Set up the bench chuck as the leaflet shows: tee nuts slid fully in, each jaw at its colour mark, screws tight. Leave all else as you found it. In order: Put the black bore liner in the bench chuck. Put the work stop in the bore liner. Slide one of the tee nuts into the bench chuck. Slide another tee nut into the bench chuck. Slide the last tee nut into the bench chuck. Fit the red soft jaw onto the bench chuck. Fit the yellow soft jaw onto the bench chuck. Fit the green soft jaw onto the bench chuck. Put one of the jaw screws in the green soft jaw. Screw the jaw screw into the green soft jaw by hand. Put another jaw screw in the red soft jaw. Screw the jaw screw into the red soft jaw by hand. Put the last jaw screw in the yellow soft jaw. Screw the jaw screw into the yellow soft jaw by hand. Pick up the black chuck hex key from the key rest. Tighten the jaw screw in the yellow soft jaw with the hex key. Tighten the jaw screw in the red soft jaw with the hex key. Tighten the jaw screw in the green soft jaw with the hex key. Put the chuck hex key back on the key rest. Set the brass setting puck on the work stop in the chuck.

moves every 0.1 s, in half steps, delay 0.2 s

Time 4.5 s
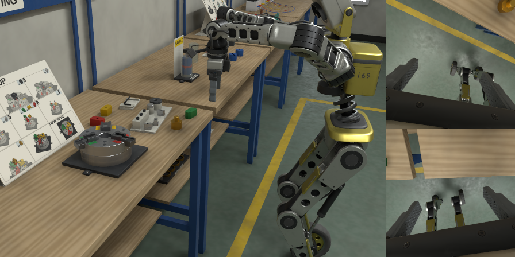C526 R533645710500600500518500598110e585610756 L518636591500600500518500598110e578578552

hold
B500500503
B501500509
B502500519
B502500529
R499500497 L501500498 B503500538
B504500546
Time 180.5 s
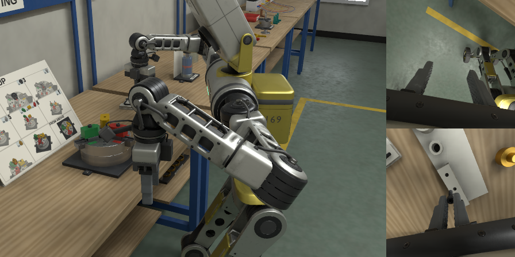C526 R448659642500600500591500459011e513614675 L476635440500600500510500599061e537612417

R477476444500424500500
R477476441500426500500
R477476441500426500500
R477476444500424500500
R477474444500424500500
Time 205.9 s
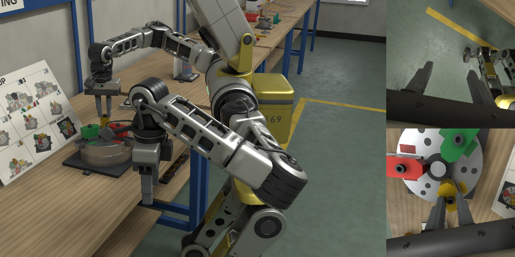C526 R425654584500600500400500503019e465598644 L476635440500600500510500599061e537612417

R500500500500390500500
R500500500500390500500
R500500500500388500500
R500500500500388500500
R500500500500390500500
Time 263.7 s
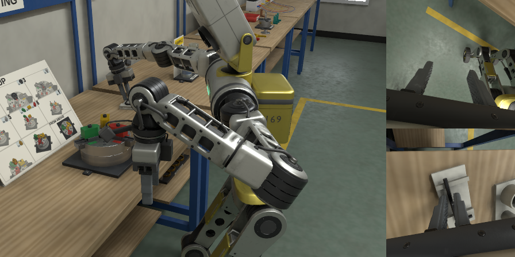C526 R429682694527596495595472483012e472619655 L476635440500600500510500599061e537611417

R500454493502498516528
R516458477498492513500
R535468458493486510500
R553482442490482508500
R564492430488478507500
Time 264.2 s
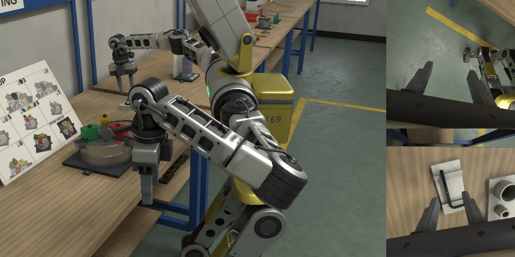C526 R431672691515599496598485487040e487610666 L476635440500600500510500599061e537611417

R570496424487476506500
R571498423485476504500
R573498424483476503500
R573498424484476502500
R573498424484476502500e568532500
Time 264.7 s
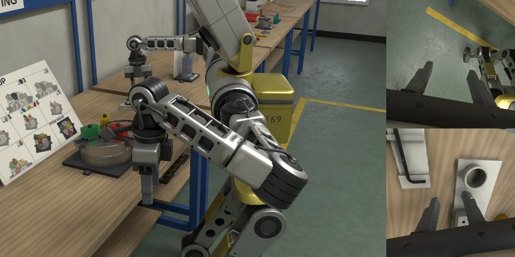C526 R448670672510599488599491508040e513614675 L476635440500600500510500599061e537611417

R573498424484478502500e564536497
R574498422486478500500e559536494
R575498425484476499500
R573498426484476499500
R570498429486478500500
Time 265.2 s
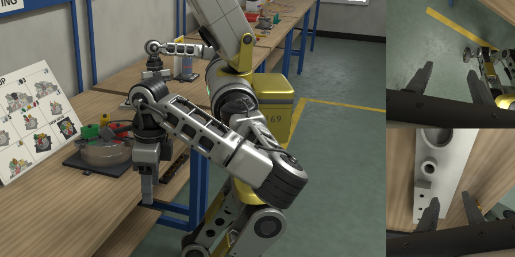C526 R468669652511597478595496530040e531623675 L476635440500600500510500599061e537611417

R560498439488482497500
R545498455491486496500
R524500475494492498500
R510500492
hold
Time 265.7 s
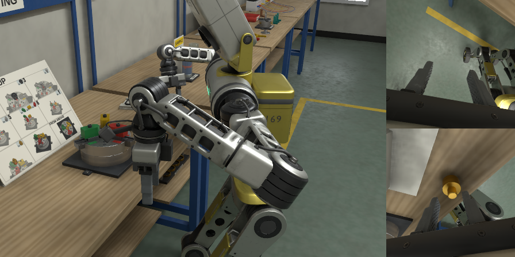C526 R482669636515594471589500545040e542628673 L476635440500600500510500599061e537611417

R500500500
R498502499498500499490
R501512496
R504524491498500499500e499508497
R506532487
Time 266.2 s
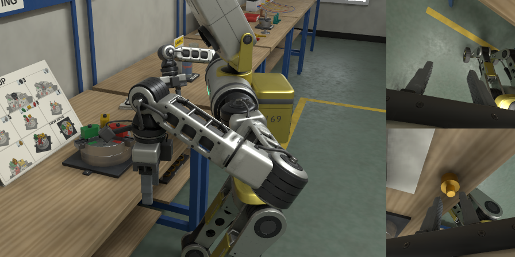C526 R483669636515594469589500545030e543628672 L476635440500600500510500599061e537611417

R506534487
R507532490
R506524492
R503512495
R501504498
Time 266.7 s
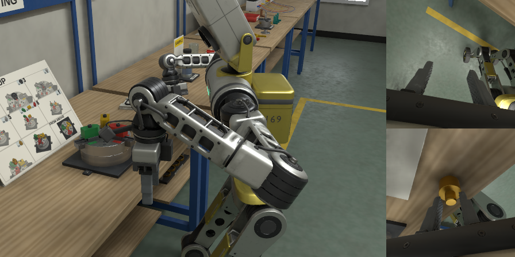C526 R484677633516594469589500545030e544629672 L476635440500600500510500599061e537611417

hold
R500500500500500500470
hold
hold
hold
hold
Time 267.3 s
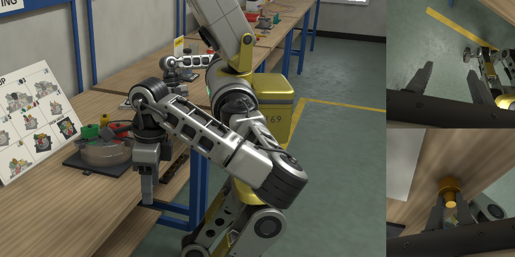C526 R485678632516594469589500545019e545629672 L476635440500600500510500599061e537611417

hold
R500484500
R500466500
R497444498
R491428492e474498507
R477424477
R462432460
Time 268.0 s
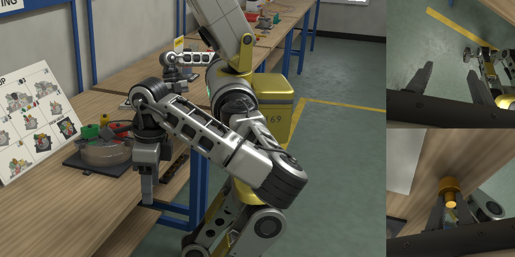C526 R485672632516594469589500545019e544628672 L476635440500600500510500599061e537611417

R447446443
R438456432
R431460427
R430460424
R430460424
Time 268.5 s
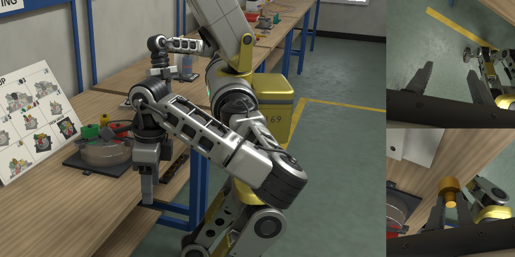C526 R473655620516594469589500546019e524618676 L476635440500600500510500599061e537611417

R430458424e400436466
R429460426e406436456
R429462426e412442448
R428470425e415452440
R426478424e418460435
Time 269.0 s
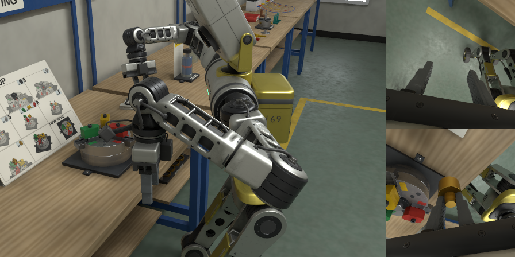C526 R455645600516594469589499546019e495601669 L476635440500600500510500599061e537611417

R427486422
R427494422
R433506431
R444514443
R463518466
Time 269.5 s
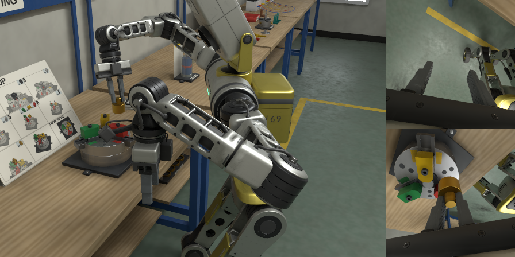C526 R436640579516594469589499546019e473591651 L476635440500600500510500599061e537611417

R480520484
R492512497
R497504501
hold
hold
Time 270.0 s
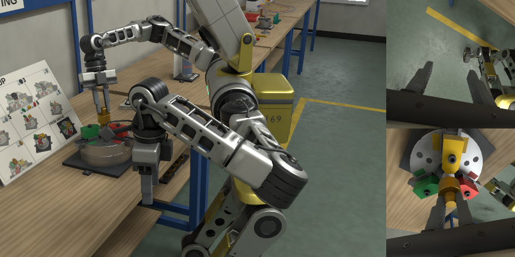C526 R427645571516594469589500546019e465593642 L476635440500600500510500599061e537611417

hold
R502498501
R502504501
R502512501
R502518501
R500520500
R500520500e498504499
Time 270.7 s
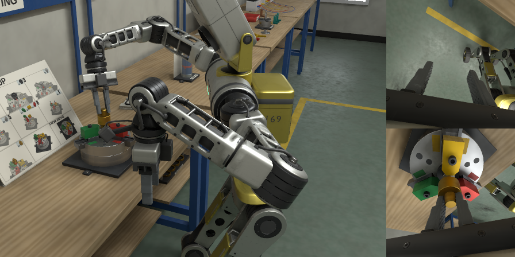C526 R427646571516594469589500546019e465593643 L476635440500600500510500599061e537611417

R500518500e498500496
R500508500
hold
hold
R502502501502500501515
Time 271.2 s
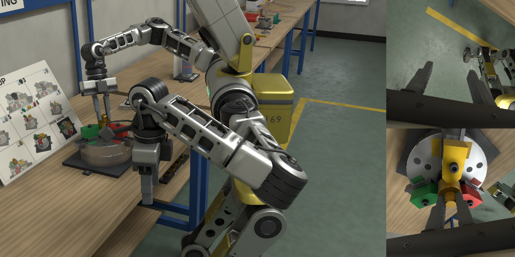C526 R427651571516594469589500546019e465594643 L476635440500600500510500599061e537612417

R502502501502500501510
hold
R499500502
hold
R500500500
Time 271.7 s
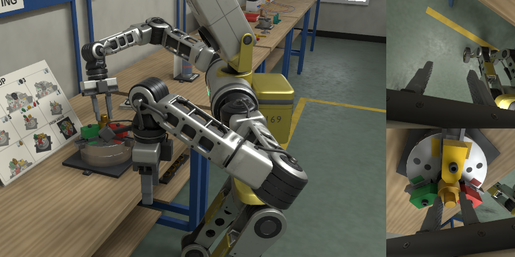C526 R427652571515594470589500546029e465594643 L476635440500600500510500599061e537611417

hold
hold
R500486500
R501470503
R507454512
R517446526500500500540
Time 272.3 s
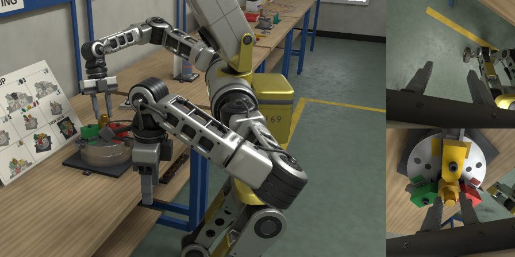C526 R427650571515594470589500546029e465594643 L476635440500600500510500599061e537611417

R526438544
R533436558
R536436565
R536440565e550486541
R533450556
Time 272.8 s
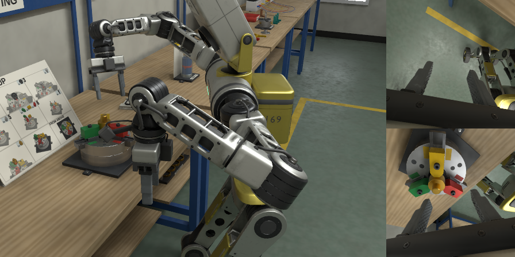C526 R433634581515594469589501545069e473590650 L476635440500600500510500599061e537611417

R524462543
R513480523
hold
hold
hold
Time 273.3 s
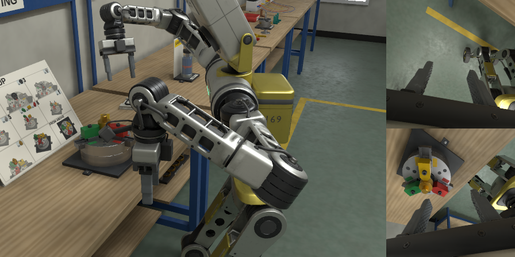C526 R440624593515594469589501545069e482588658 L476635440500600500510500599061e537611417

hold
hold
hold
hold
hold
